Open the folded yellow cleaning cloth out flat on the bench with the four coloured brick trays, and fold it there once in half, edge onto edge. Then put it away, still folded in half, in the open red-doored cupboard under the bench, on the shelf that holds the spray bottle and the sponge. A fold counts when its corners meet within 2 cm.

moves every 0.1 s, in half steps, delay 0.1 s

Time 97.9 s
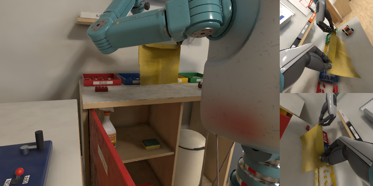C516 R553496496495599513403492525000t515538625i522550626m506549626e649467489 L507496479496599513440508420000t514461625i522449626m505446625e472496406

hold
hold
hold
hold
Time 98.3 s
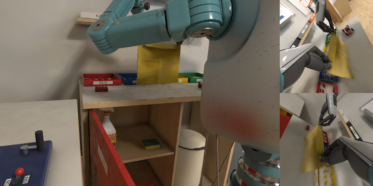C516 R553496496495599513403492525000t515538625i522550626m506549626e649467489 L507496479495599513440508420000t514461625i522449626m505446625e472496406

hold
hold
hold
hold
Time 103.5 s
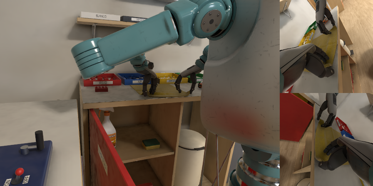C516 R563556471500600500403500525037t515521625i521572625m504573625e656502487 L515556454499600500440500420037t515479624i521427625m504427625e471512371

R509476504500504500500 L488476497501496498500
R508474506500510500500 L489474500501490498500
R505476509500518500500 L492476503500482500500
R502482510500526500500 L495482507500474500500
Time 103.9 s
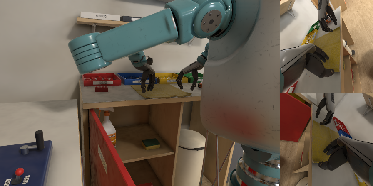C516 R565551472500600500405500530037t515521625i521572625m504573625e658500487 L513551454500600500445500417037t515479624i521427625m504427625e469508369

R499484508500532500500 L496484509500468500500
R497486507500532500500 L497486507500466500500
R497488507500532500500 L496488509500468500500
R497490507500528500500e480496502 L497490507500472500500
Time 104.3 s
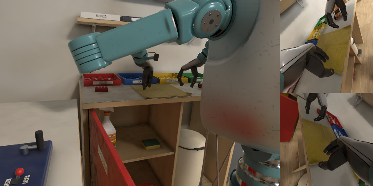C516 R565548474500600500414500551037t515521625i521572625m504573625e656500487 L512548456500600500466500406037t515479624i521427625m504427625e469508369

R498492505500520500500 L498492505500480500500
R498494504500512500500 L498494504500488500500
hold
hold
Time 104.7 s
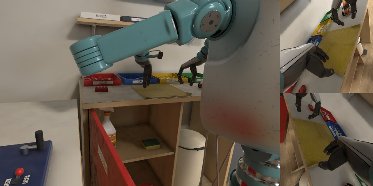C516 R564546475500600500422500562037t515521625i521572625m504573625e652500488 L511546457500600500478500402037t515479624i521427625m504427625e470510371

hold
R502508496 L502508495
R504516491500502500500 L504516491
R507524484 L505524485
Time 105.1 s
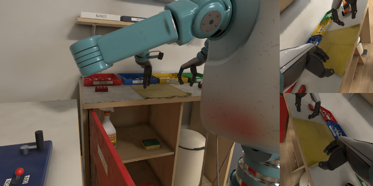C516 R564547475500600500422500562037t515521625i521572625m504573625e652500487 L512547456500600500478500402037t515479624i521427625m504427625e470510370

R509530480 L506530481
R510532478 L507532479500502500500
R511532481 L506532481
R507526484 L505526485
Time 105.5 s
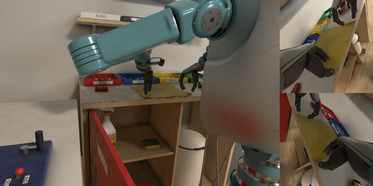C516 R566554471500600500422500563037t515521625i521572625m504573625e653505486 L513554452500600500477500403037t515479624i521427625m504427625e470510367

R506518487500502500500 L503518488
R503510493
L501502498
hold
